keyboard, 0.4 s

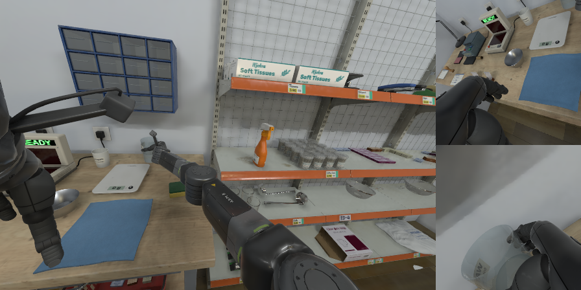R -357 368 761, -85 32 41, 43 -1 90, 81, tips 15 0 124, 21 96 125, 4 96 125, -12 94 122, -28 93 108. L -223 199 140, 0 100 0, 80 0 -60, 96, tips 15 12 123, 21 -106 124, 4 -106 125, -13 -107 122, -28 -104 102. Camera 453, 3 39 92, 100 -8 0

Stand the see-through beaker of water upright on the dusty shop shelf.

R> d7 r32 s5 x15
